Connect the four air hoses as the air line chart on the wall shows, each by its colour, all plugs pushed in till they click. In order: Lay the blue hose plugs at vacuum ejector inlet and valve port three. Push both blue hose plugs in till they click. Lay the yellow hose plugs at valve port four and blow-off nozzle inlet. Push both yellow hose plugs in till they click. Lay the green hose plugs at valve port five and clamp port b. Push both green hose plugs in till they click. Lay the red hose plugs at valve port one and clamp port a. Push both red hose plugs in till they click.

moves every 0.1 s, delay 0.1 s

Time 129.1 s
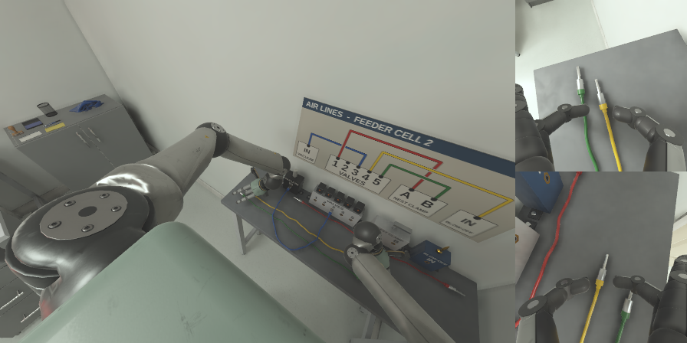C548 R615690297548583474468489406029t500476629i523601631m500523630r477602629e588621234 L491689393463584540583510555029t500524629i523397629m500477631r477398629e465579355

R501504496 L495504499
L498500498500499500500
R500499499
L500499499
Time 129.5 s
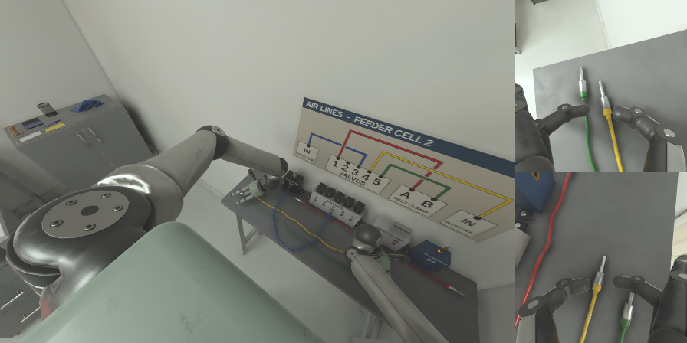C548 R616691297548583473467489406029t500476629i523601631m500523630r477602629e587622234 L490691393462584539582511557029t500524629i523397629m500477631r477398629e465580355

hold
R499501499 L500502499
R498505498 L501506500501501500500
R497509498 L501511501
R497512499 L501514501
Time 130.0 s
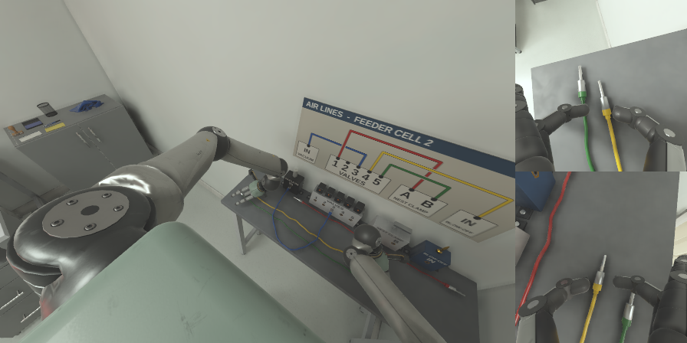C548 R615693296548583473467489406029t500476629i523601631m500523630r477602629e585623234 L490693394462583540582510556029t500524629i523397629m500477631r477398629e466582354

R497512501501500500500 L501513500
R498511499 L500510500
R499508499 L500507499
R500506499 L500505499
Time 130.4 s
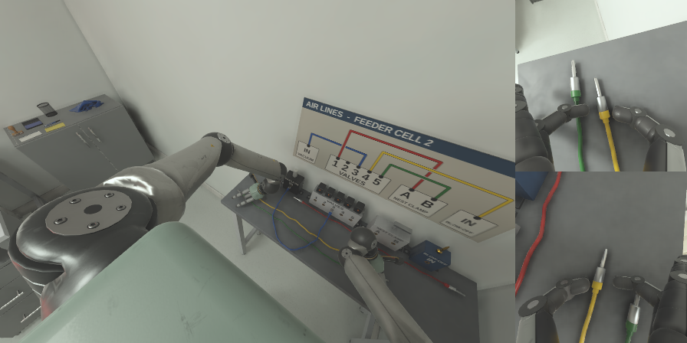C548 R614698297548584473466490406029t500476629i523601631m500523630r477602629e579626235 L491698394462583540582510556029t500524629i523397629m500477631r477398629e468585352

hold
Lt500501501
hold
Rt500501501i500502498m500499500 Lt500499502m500501500
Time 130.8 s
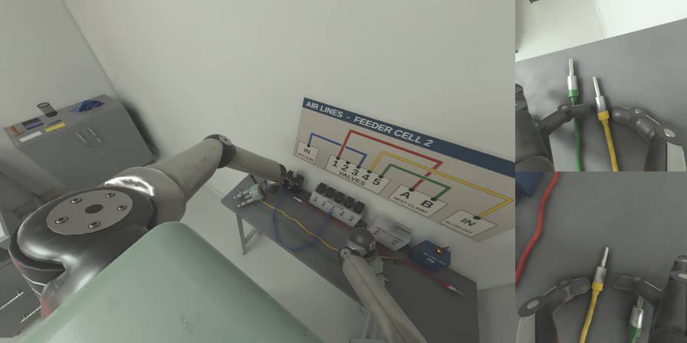C548 R615699297548584474466490406029t500476628i523601631m500523630r477602629e578626235 L491699395462583540582510556029t500523628i523397629m500477631r477398629e468585353

Rt500505500m500496500 Lt500496501m500505500
Rm500495500 L499501498
Rm500495500 Lt500496501m500505500
Rt500503501m500495500 Lm500505500
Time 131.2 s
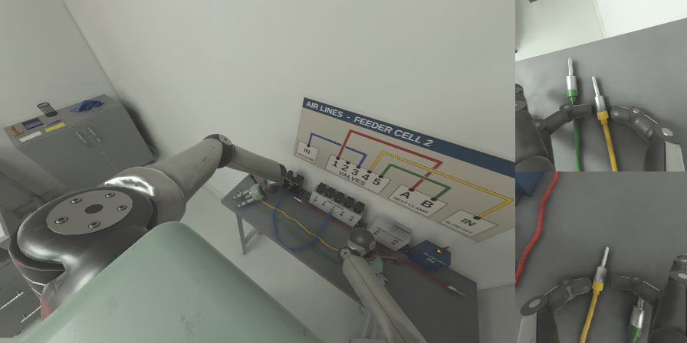C548 R614699297548584474467490406022t500480628i523600631m500519630r477602629e578626235 L491699395463583541582510556022t500521628i523397629m500481631r477398629e468585352

Rm500495500 Lt500498501m500505500
Rt500502501m500495500 L498501498500500501500t500498501m500505500
R500500498t500503500m500495500 Lt500497501m500505500
Rt500503500m500495500 Lt500497501m500505500
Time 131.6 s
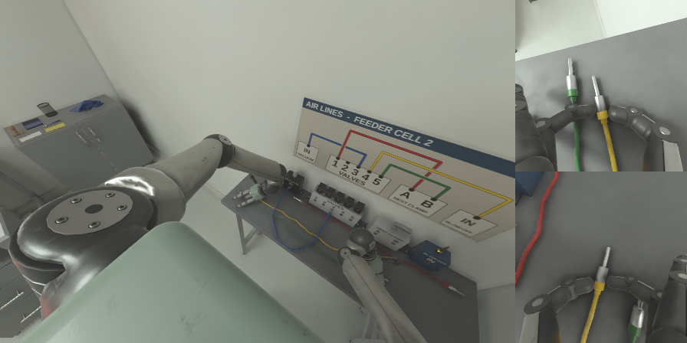C548 R614699297548584474467490406014t500482629i523600631m500514630r477602629e578626235 L491699395462583541582510556014t500518629i523397629m500486631r477398629e468585352

Rt500504500m500498500 Lt500499500m500501499
Rt500504498i500501499m500492495r500498502 Lt500496497i500502502m500509494r500501501
Rt500510494i500499501m500482487r500495504 Lt500489493i500505504m500519486r500504503
Rt500516489i500496504m500473478r500494505 Lt500484489i500506505m500527478r500507506
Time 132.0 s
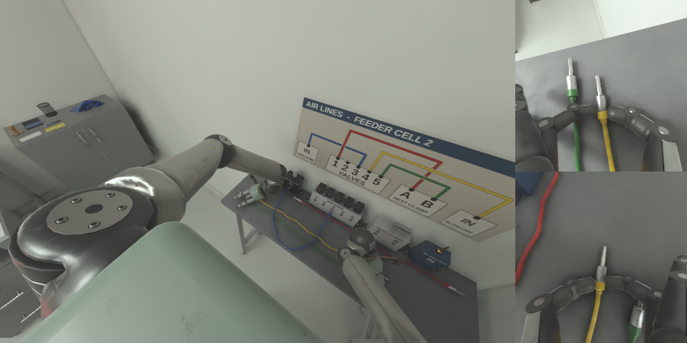C548 R614699297548584474467490406009t500484628i523600632m500512630r477602630e578626235 L491699394462583541582510556010t500516628i523398630m500489630r477398630e469586352

Rt500514490i500493505m500475481r500494505 Lt500483490i500506505m500527480r500507506
Rt500516490i500493505m500474480r500494505 Li500506505
Ri500493505m500473479r500494505 Li500506505m500527479r500507506
Ri500493504r500494505 Lt500482489i500507505m500528478r500509506
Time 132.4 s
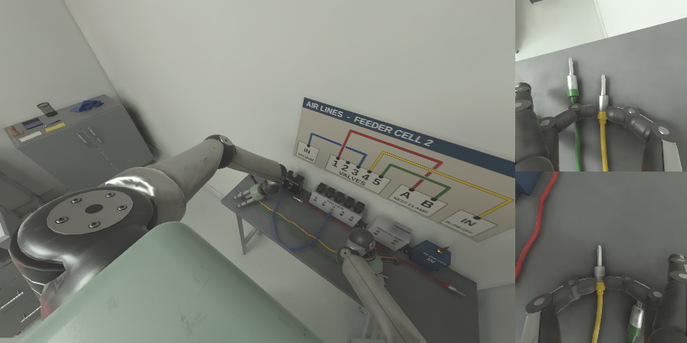C548 R614699297548584473467489406008t500485628i523593637m500511630r477599632e578626236 L491699394462583540582511556008t500516628i523405636m500490631r477401633e469586352

Rt500517489i500493504r500494505 Lr500509506
Ri500494504m500473478 Lr500507505
R500497499i500493504r500493505 L498498498i500503502m500529477
R499493499r500491506 L497494496
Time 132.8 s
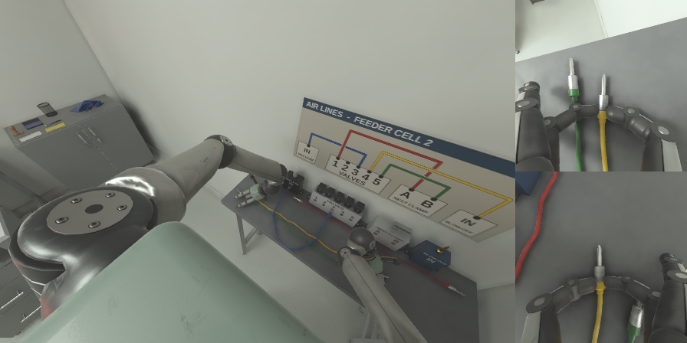C548 R614699297548584473466489406008t500485628i523585642m500511630r477598634e578626236 L491699394462583540582511556008t500515628i523411640m500490631r477403634e469585352

R497486499501499499500i500498501r500492506 L495486492t500482488i500503502r500507505
R495480498t500514491i500498501m500475481r500493504 L493479487501501499500t500482489i500501501m500528477r500507504
R494474496500497500500t500511493i500497501m500480486r500493504 L490473478500503500500t500485491i500501501m500524482r500507504
R492471495500495501500i500498501m500479485r500496503 L486469471499505500500t500488493m500521485r500507504
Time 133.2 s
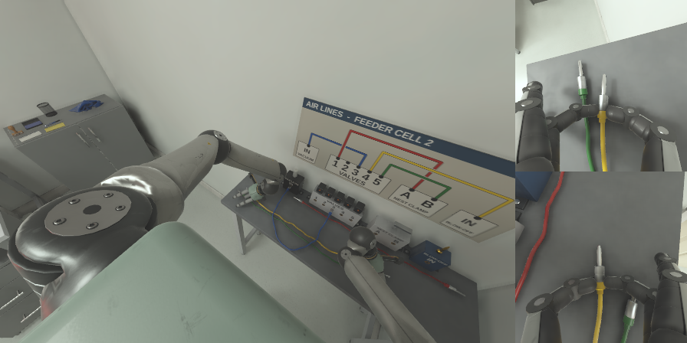C548 R613693297549583474468490406008t500485628i523581644m500511631r477588640e587622234 L488693390463583541583510555007t500515629i523413641m500490632r477411639e461580355

R490469493500494501500t500513492m500477483r500495503e530485488 L482467468500506500500t500486491i500499499m500523482r500507504e477474509
R490469492500493501500t500515490i500499500m500475480 L478468465500507500500t500484490m500526480r500507504e484467509
R494473491499491501500t500516489i500499500m500473478r500500499 L482473465499508501500t500482488m500528477r500506503e490472507
R499477491499490501500r500500499 L490479466498510501500t500482487i500501501m500529475e496481504
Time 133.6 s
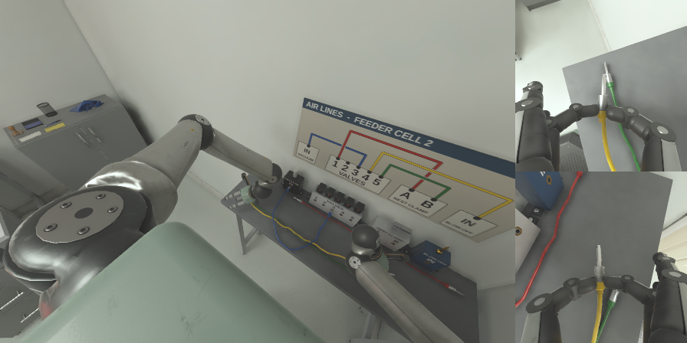C548 R609681295551584480477490403008t500485628i523578645m500511631r477582644e600615229 L481680376468584544588510546007t500515629i523413641m500490632r477419644e452569359

R505483491499488502500t500517489i500499500m500472478r500499500 L505484469498512501500i500503502e511484503
R510489492500486502500t500516491m500474481r500495502 L521489472498513501500i500503501r500502501e527487502
R515496491500485502500t500512493i500497501m500479485r500493503 L534494475498514501500t500482488i500499499m500528477e541490499
R518499491499484502500t500509496i500497501m500484490r500493503 L541498476498516501500t500485491i500501500m500524482r500503501e542495497
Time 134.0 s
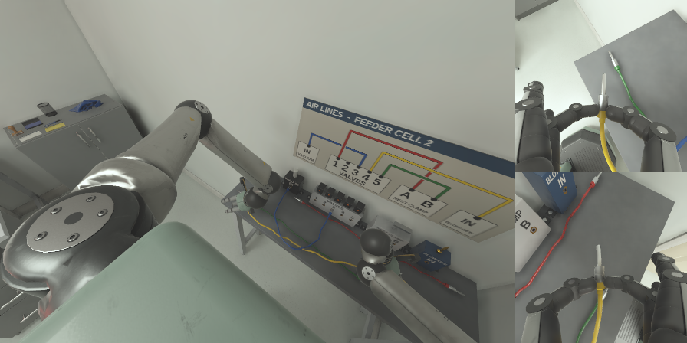C548 R612674292552585489497489401008t500485629i523577645m500510631r477580644e606614220 L485674364475585547595512529007t500515629i523416643m500490632r477422645e462563359

R519500491499483502500i500499501r500496502 L545499477498517500500t500489493i500506503m500519487r500504501e538500494
R517499492500483501500r500499500 L546500476498517500500t500491495i500506503m500515490r500503501
R516499492500484501500t500509495i500502499m500484489r500501500 L546500476498517500500r500501500
R517499492500484501500t500511493m500481486r500502499 L547499478498516500500i500502501r500498499
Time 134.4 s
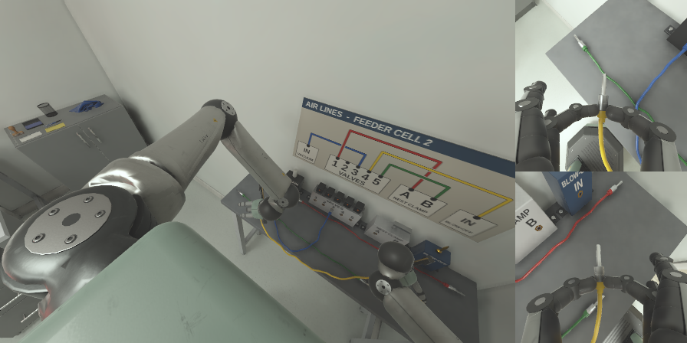C548 R619674289550586501522488403007t500485629i523576646m500510631r477575646e601619208 L505674354487586549599513504007t500515629i523419644m500490632r477426646e478563356

R519500494500484501500t500510494m500483488r500501500 L550499482499515499500
R520501496500485500500t500511493m500481486 L552502485499514499500
R520502497500487500500t500513492m500478484 L551503491498513499500
R520502499500488500500t500515490m500476481 L549502497498512500500t500490494i500501500m500516489r500498500
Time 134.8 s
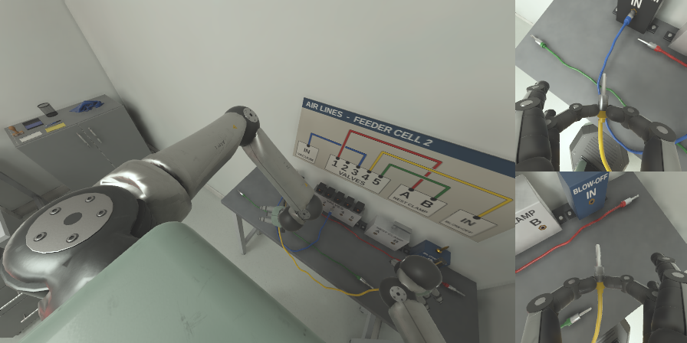C548 R628675287547587512543489411007t500485629i523577645m500510631r477577646e581632201 L527674347498587549598512482007t500515629i523421645m500490632r477424645e491565351

R520502500500488500500t500517489m500474479r500501499 L550501498499512499500t500488493m500519487
R520502501500488500500t500518487m500472476 L550501496499512499500t500486491m500522484
R521501502500488501500 L551501496499512499500t500485490i500501500m500524481
R522500503500488501500 L551502496498512500500t500483488m500526478
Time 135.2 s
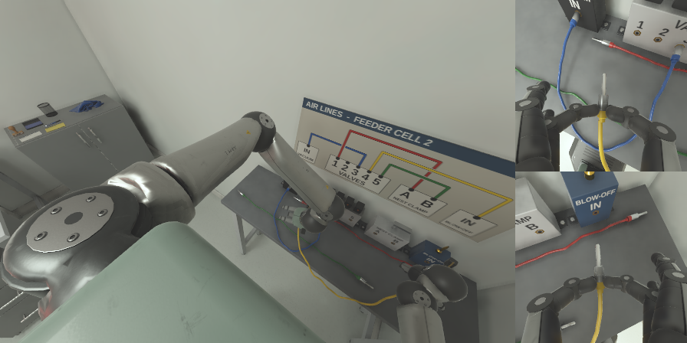C548 R638676287543588519558489420007t500485629i523577645m500510631r477577645e563637206 L549675345507588547593512465007t500515629i523422645m500490632r477422645e501565345

R522500503500488501500 L550503496498512500500t500481487m500529476
R521502503500488501500 L548503496499512499500
R519505503500489500500 L544504497499512499500
R517507503500491500500t500516489m500474479r500499501 L541505498499510499500
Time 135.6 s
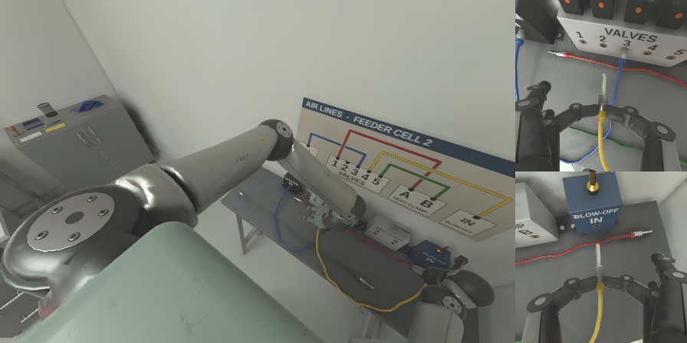C548 R648677288537589526572490431007t500485629i523577645m500510631r477578645e557637218 L571677344515589543585511448007t500515629i523423645m500490632r477422645e509567338

R514510503500493500500t500514491i500499501m500477483r500498501 L534509500499508499500
R512514504500495500500t500511493i500497502m500481487r500496502 L524514502499506499500
R508517505500497500500t500508495i500498501m500485490r500497501 L513518503
R503517506i500499500r500499500 L506518504e504520489
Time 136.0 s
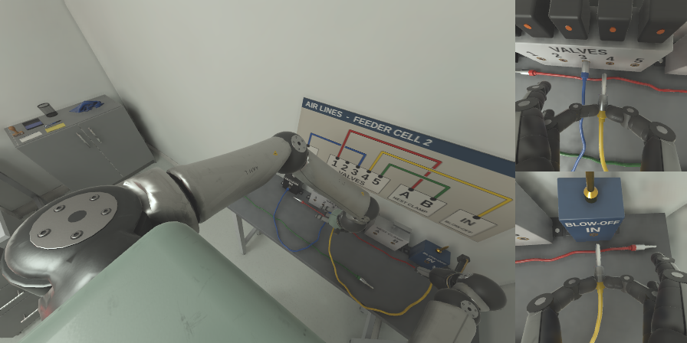C548 R654683290534589529578490439007t500485629i523576646m500510631r477576646e558635224 L585683344519590540579510439007t500515629i523423645m500490632r477422645e515572331

R500514505t500509495i500501499m500484490r500501499e505498503 L502514503t500482487m500528477e499519493
R499508503i500502499m500485490r500502499e505499501 L499509501t500486490i500502501m500524482r500501500e498514496
R499503501r500502499 L498504500t500489493i500504502m500519487r500503501e499508498
R499500500 Lt500491494i500503501m500515490r500502501e500504499
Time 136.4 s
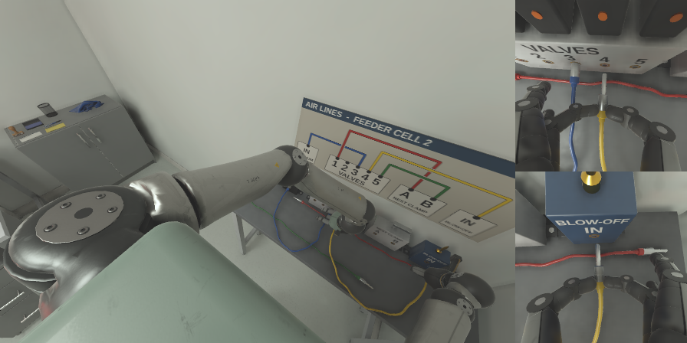C548 R655689292534589529579490439007t500485629i523576646m500510631r477576645e559635225 L586689345519590540579510439007t500515629i523423645m500490632r477423646e514578329

Li500501500r500501500
Li500498499
hold
Lr500498499
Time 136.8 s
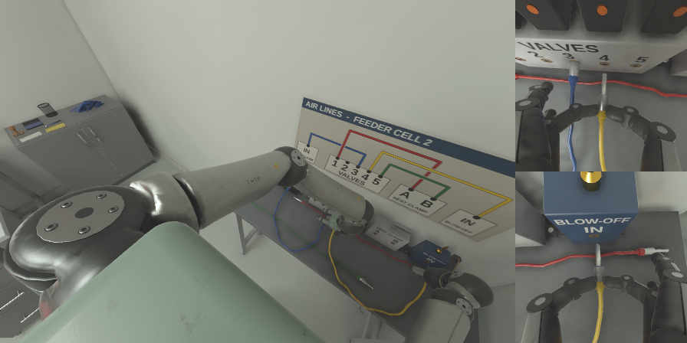C548 R655689292534589529579490439007t500485629i523577645m500510631r477577645e559635225 L586689345520589540579510439007t500515629i523424646m500490632r477425646e514578329

R498498500 L498499501
hold
R498498500 L497499501
hold
R498499500
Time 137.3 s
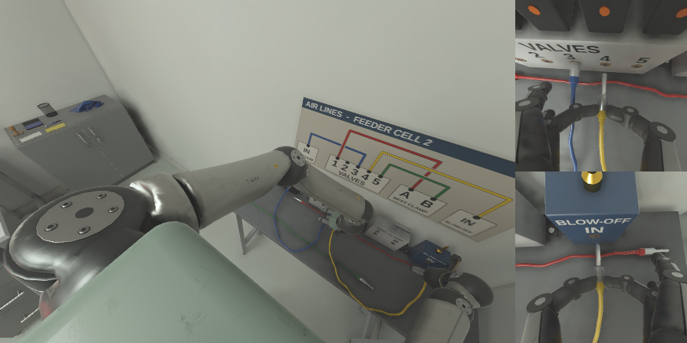C548 R655689292534589529579490439007t500485629i523577645m500510631r477577645e559635225 L586689346520589540579510439007t500515629i523424646m500490632r477423645e514577330

L499499499
R499499501 L499500500501500500500
R500500502501500500500 L500501501503501499500
R500501503502500499500 L501502502504501497500
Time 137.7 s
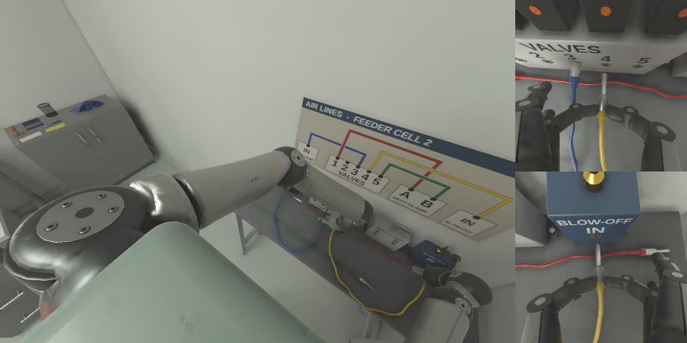C548 R655689293534589530579490439007t500485629i523577645m500510631r477577645e559635225 L586689346520589542579511439007t500515629i523424646m500490632r477423645e514578329

R500502504 L502502502504501497500
R499502505501499499500 L501502503504501497500
R501500505 L501501503
R502499504 L502500503
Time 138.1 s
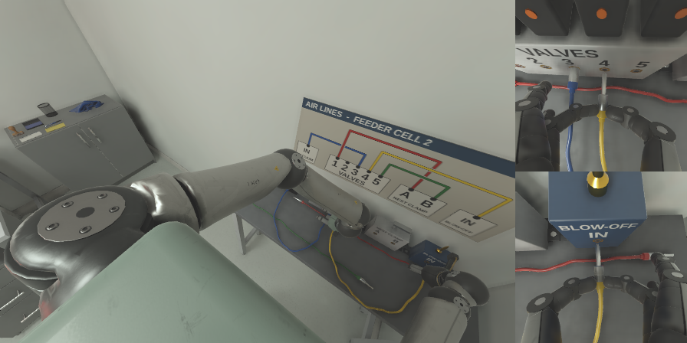C548 R656690295535588532579490440007t500485629i523577645m500510631r477577645e559635227 L588690347524585546578511439007t500515629i523424646m500490632r477423645e514579329

R502498504 L502499503500500499500
R501497503 L502498503
R501495504t500509494i500501500m500484489r500501500 L501497504e498503500
R501496504t500511493m500481487 L502496503e498504500
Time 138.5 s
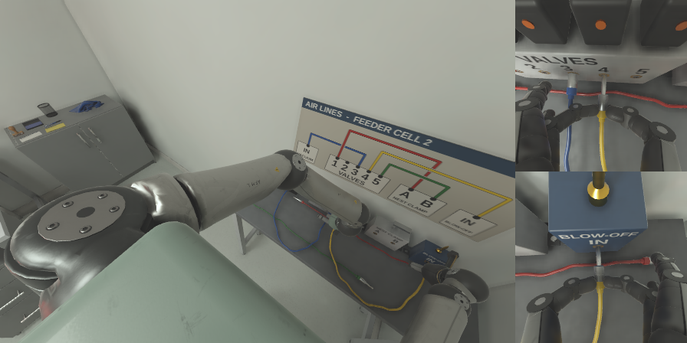C548 R657690296535588532579490439007t500485629i523577645m500510631r477577645e560634228 L589690349525585546578510439007t500515629i523424646m500490632r477423645e514580328

R502497504t500510494i500499500m500483489r500500501 L502497504t500489493i500498500m500518488e500504498
R502499504t500511493i500499500m500481487 L503498505t500491494i500499500m500515490e501503497
R502499504t500513492m500478484 L503498504e501503497
R502498504t500515490i500501500m500476481 L502498505t500489493m500518488e500503498
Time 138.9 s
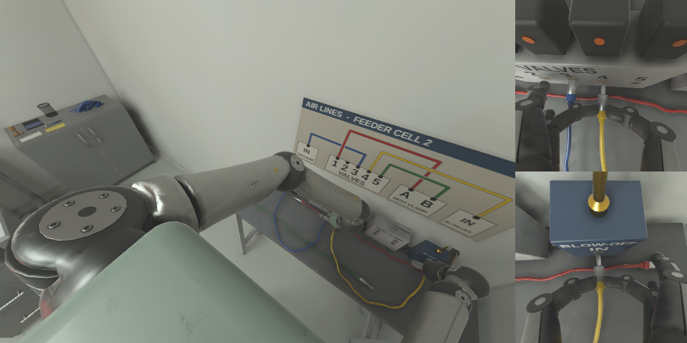C548 R658689298535588531579490439007t500485629i523576645m500510631r477577646e563633229 L591689351525585546578510439008t500515629i523422645m500490632r477423645e514581328

R502498504t500517489m500474479r500500499 Lt500488492m500521485
Rt500518487m500472476 Lt500486491m500524483
Lt500484489m500526480
Lt500483487m500528477
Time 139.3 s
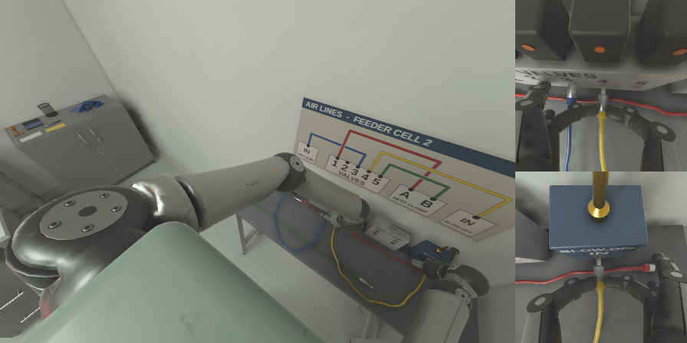C548 R659690299535588531579490439007t500485629i523578645m500510631r477577645e563633230 L591690351525585546578510439007t500515629i523423646m500490632r477423645e514581328

Lt500482487m500529476
Rt500512493m500481487 Lt500488493m500520487
Rt500502499m500496498 Lt500498499m500504498
Rt500499500m500500501 Lt500501500m500499500
R499499500m500501500
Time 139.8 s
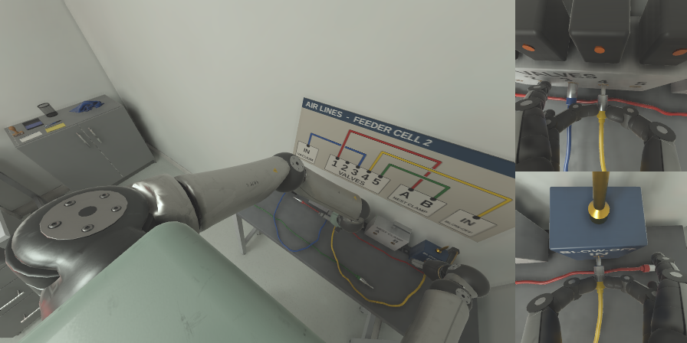C548 R659689299535588532579490439008t500485629i523577645m500510631r477577645e563633230 L591689351525585546578510439008t500515629i523423646m500490632r477423645e514581328

Rt500498500m500501500 Lt500502500m500499500
Rt500498500m500502500 Lt500502500m500499500
Rt500497500i500503499m500504500r500503499 Lt500504500m500497500
Lm500497500
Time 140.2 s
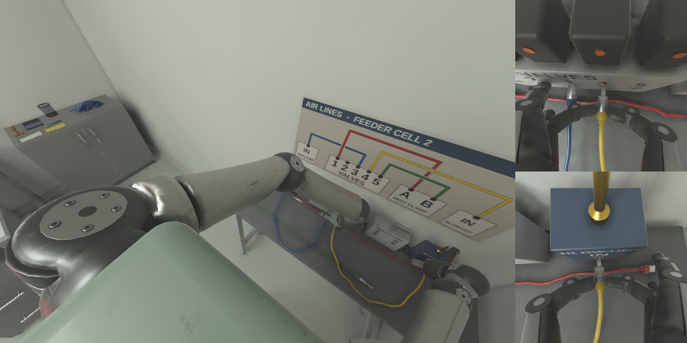C548 R659689299535588532579490440012t500483629i523578645m500512632r477578645e563633230 L591689352525585546579510439012t500517629i523423646m500488632r477423645e514581328

Rt500499500i500512494m500503499r500511495 Lt500502500
Rt500501500i500516490m500501499r500516491 Lt500499500
R497499499501500499500i500516489r500516490 L497500498
R495500496502500497500i500513490r500513491 L494501495501498499500
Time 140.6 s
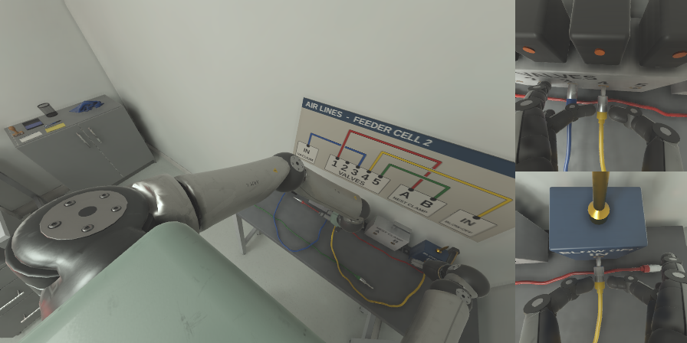C548 R659690298535588532579490439015t500482629i523593637m500515631r477592637e562633229 L591690351525585546579510439015t500518629i523423646m500485632r477423645e513581328

R494501492504500496500t500501500i500509493r500509493 L491502492502496499500i500495498r500495498
R493501491505500496500i500506495r500506495 L490502490503495499500t500499500i500486492m500499499r500485492
R494501492504500496500r500504497 L492502492502496499500i500486492r500485492
R496501495 L495501495501498499500i500487492r500487492
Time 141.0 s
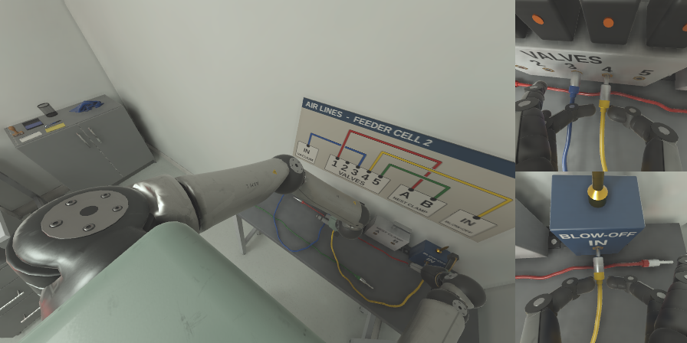C548 R657690295540584537579489439014t500483629i523602630m500515631r477601630e555635227 L588691348523583550582511444014t500517629i523413640m500485631r477412640e513583327

Li500489492m500500499r500489492
Li500490493r500491493
Rt500503500m500497500 Lt500497500i500491493m500504499r500491493
R499498500t500505500m500495500 Lt500495500m500505500
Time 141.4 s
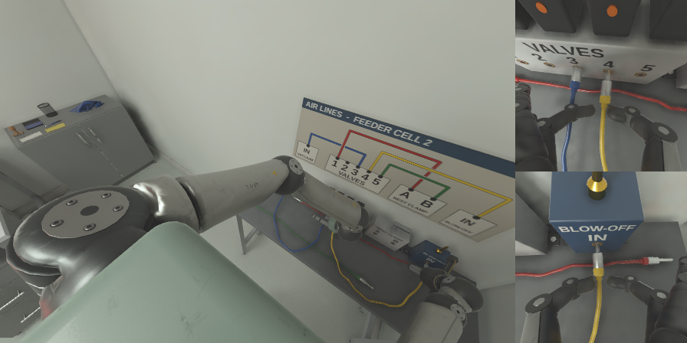C548 R657691295541584537578489439013t500484629i523602629m500514631r477602629e555635226 L587691348523583550583511445013t500516629i523400631m500485631r477400632e513583327

Lm500505500
Rt500504500m500495500 Lt500496500m500505500
Rt500504500m500495500 Lt500496500m500505500
Rt500499500m500495500 Lt500496500m500505500
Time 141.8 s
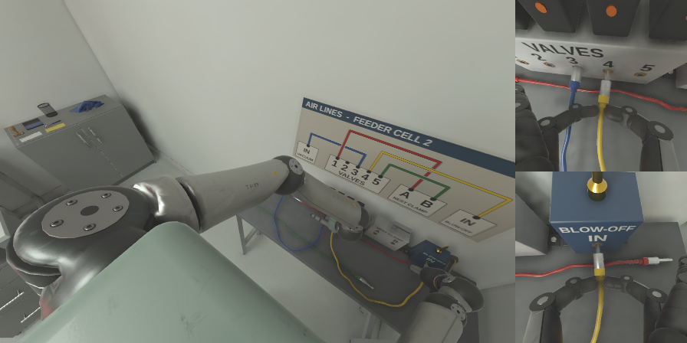C548 R657691295541584537578489439004t500488630i523602629m500509631r477602629e555635227 L587691348523583550583510445004t500513629i523398629m500491631r477397629e513583327

R500499500t500501498m500497498 L499499501t500496500m500505500
R502499503t500504497i500498502m500494496r500498501 L500499504t500501499m500506499
R503499505i500495504r500497502 L502499507t500496497i500501500m500507496r500501501
R504499507i500495505r500496504 L504499508t500495497i500502501r500502502
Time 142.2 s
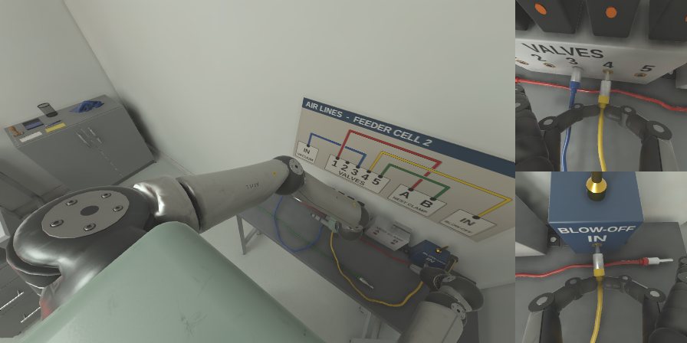C548 R657691296540584537578489439003t500487629i523601631m500508630r477600631e556635228 L588691349523583550583510445003t500513630i523398630m500493632r477397629e514583328

R506499509i500495504r500496503 L506499509t500494497i500502502m500507495r500503503
R507498510t500505498i500496503m500494497r500496503 L506499511t500494497i500501501m500508495r500503503
R509498512m500493497r500495503 L507499513t500494497m500509495r500503503
R509499512t500506498i500498502m500492497r500497502 L508499515m500510495
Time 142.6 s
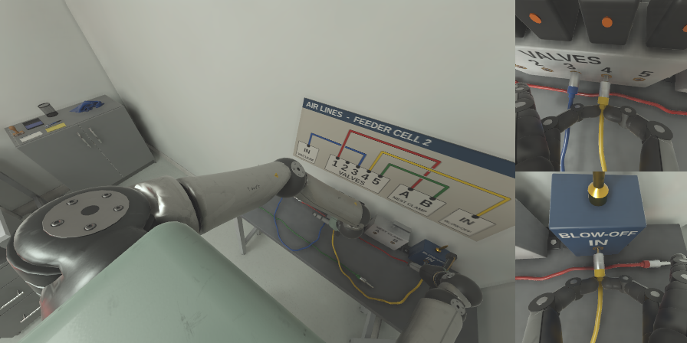C548 R659691299540584537579489439003t500488628i523595635m500508630r477595635e559634230 L591691351523583550582511444002t500512628i523402633m500492630r477400632e516584327

R508498511m500491496r500498502 L506499513t500493497i500501501m500511495r500502502
Ri500498501 L504499510
R505498506t500507498i500501499m500490496r500498501 L503498509t500492497m500512494
R503498504t500507497m500489495r500498501 L501498506i500502501m500513493r500501501
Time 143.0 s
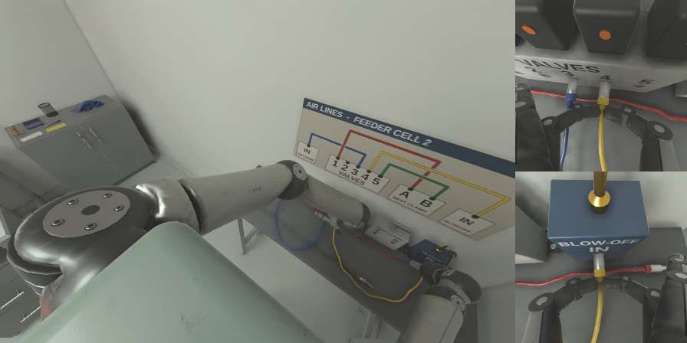C548 R660691300540584537579489439003t500488628i523593637m500508629r477594636e561634231 L592691353523583550582510444001t500511628i523402634m500492630r477403634e517584326

R501498501t500508497i500499501r500498501 L499498503t500492496r500501501
R499498498m500488493r500499501 L497498501t500491495i500501501m500514492
R498498497t500509496i500497502m500487493 L496498499i500504503m500515492
R498498498 Lt500493497i500505503m500511495
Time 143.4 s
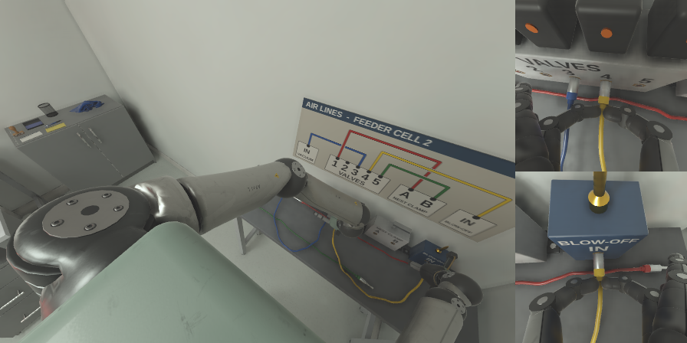C548 R659691298541583537579489439001t500488628i523593637m500508630r477592637e558634228 L590691351523583550582510444000t500511628i523404635m500493630r477404635e514583326

Rt500509495m500486492r500498501 Lt500495498i500501501m500507497
Ri500498501m500485491r500498502 Lt500496499i500500499m500505498r500499499
Rt500510494i500497502m500484490r500497502 Lt500496498i500498498
Rt500511493i500497502m500484489 Li500498499m500506497r500498498
Ri500497502m500483489r500499500 Li500497498
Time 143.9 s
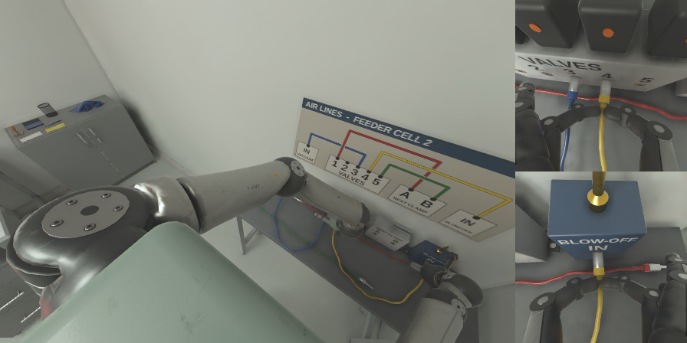C548 R658691297541583537578489439000t500489629i523590639m500507630r477589640e557634228 L590691350523583551583511445001t500512629i523406636m500493631r477405636e514583326

R498499498t500512493i500497501m500483488r500498501 Lr500496497
Ri500498501m500482487
Rt500513492i500498501m500481487r500498501
Rm500480486r500498501
Rt500514491i500498501m500480485r500498501
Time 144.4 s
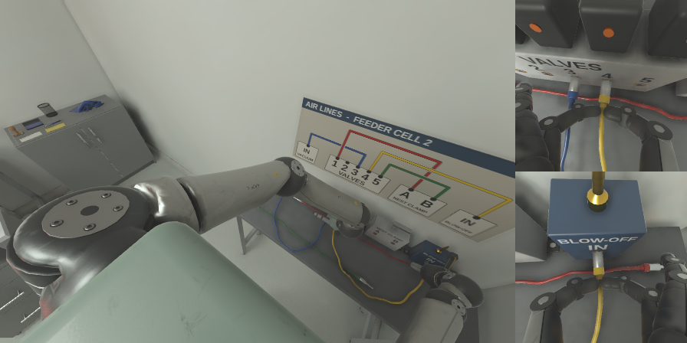C548 R658691297541583537578489439000t500489629i523585641m500507630r477586641e557634228 L589691350523583551583511445002t500512629i523404635m500493631r477401633e514583326

Ri500498501m500479485
Rt500511493i500502499m500484488r500502499 Lt500497498i500498499m500503497r500499499
Rt500502497i500510494m500496495r500510494 Lt500502499i500496496m500497499r500497498
Rt500495500i500516489m500507499r500516489 Lt500505500i500494495m500492500r500496496
Rt500493500i500514490m500510500r500514490 Lt500505500m500492500
Rt500493501i500509493m500510501r500509493 L498499499t500505500i500497498
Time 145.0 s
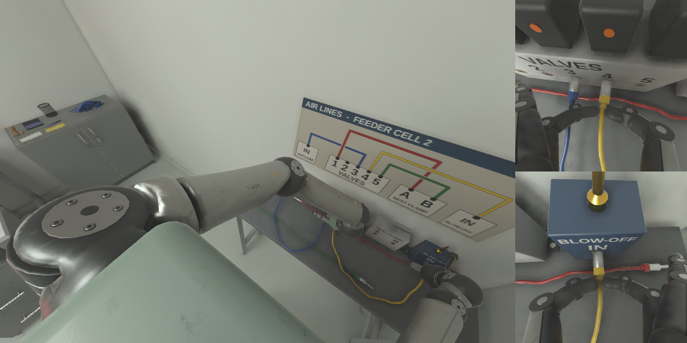C548 R658691297541584537578489439008t500486629i523599633m500511629r477599632e557634228 L589691351523583551583511445011t500515629i523401633m500487630r477399630e514583326

Rm500506501 Li500496496
Rt500498500m500502500 Lt500501500i500497497
Lm500498500
R498497500t500501500m500499500 L498497499
